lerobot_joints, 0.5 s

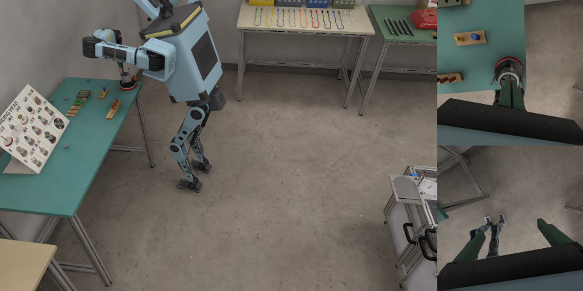R joints -11 117 19 135 98 -64 54, 330 -332 992, 0 1 -100, 0 -100 -1, 110. L joints 119 17 -107 101 -82 75 -106, 439 33 970, 0 1 -100, -12 -99 -1, 2. Torso joints 467. Base. Camera -827 1626 2107, 25 -67 -70, -94 -34 -2
{"right_j1.pos": -11.2, "right_j2.pos": 117.0, "right_j3.pos": 18.9, "right_j4.pos": 135.1, "right_j5.pos": 98.4, "right_j6.pos": -63.8, "right_j7.pos": 54.4, "right_grip.pos": 100, "left_j1.pos": 119.3, "left_j2.pos": 16.8, "left_j3.pos": -107.3, "left_j4.pos": 100.7, "left_j5.pos": -82.4, "left_j6.pos": 74.6, "left_j7.pos": -105.5, "left_grip.pos": 2, "t1.pos": 466.8, "forward.pos": 0.0, "left.pos": 0.0, "turn_left.pos": 0.0}

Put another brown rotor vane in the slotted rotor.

{"right_j1.pos": -11.1, "right_j2.pos": 116.9, "right_j3.pos": 18.8, "right_j4.pos": 135.1, "right_j5.pos": 98.4, "right_j6.pos": -63.9, "right_j7.pos": 54.4, "right_grip.pos": 100, "left_j1.pos": 118.2, "left_j2.pos": 16.5, "left_j3.pos": -108.0, "left_j4.pos": 100.7, "left_j5.pos": -83.6, "left_j6.pos": 73.7, "left_j7.pos": -105.0, "left_grip.pos": 0, "t1.pos": 466.8, "forward.pos": 0.0, "left.pos": 0.0, "turn_left.pos": 0.0}
